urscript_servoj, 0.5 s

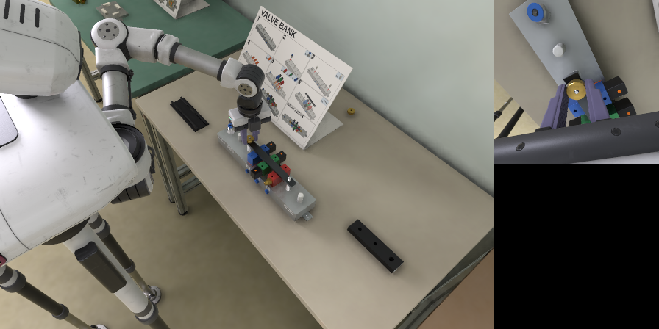R joints -70 109 89 127 74 79 -131, 618 33 101, 0 0 -100, 97 -25 1, 25. Torso joints 642. Base. Camera 180 -537 937, 36 48 -80, 80 -60 0
servoj([-1.2273, 1.9067, 1.5536, 2.2209, 1.2930, 1.3782, -2.2905])
rq_move(198)
set_torso([0.642])
set_base([0.000, 0.000, 0.0000])

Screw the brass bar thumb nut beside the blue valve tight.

servoj([-1.2279, 1.8291, 1.5129, 2.2236, 1.3308, 1.4541, -1.6443])
rq_move(255)
set_base([0.000, 0.000, 0.0001])
